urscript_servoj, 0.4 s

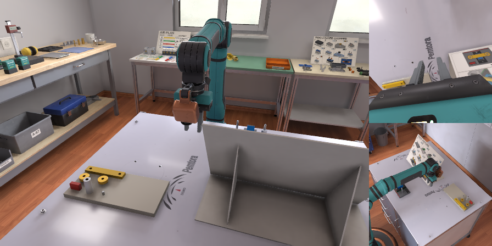R joints -4 5 88 0 87 2, 707 44 143, 0 1 -100, -2 100 1, 32. Base. Camera 1367 232 520, -84 -28 -47, -31 95 0
servoj([-0.0646, 0.0855, 1.5442, 0.0085, 1.5126, 0.0418])
rq_move(181)
set_base([0.000, 0.000, 0.0000])

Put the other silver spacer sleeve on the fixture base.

servoj([0.0863, 0.2790, 1.3192, 0.0008, 1.5403, -0.1091])
set_base([0.000, 0.000, -0.0002])
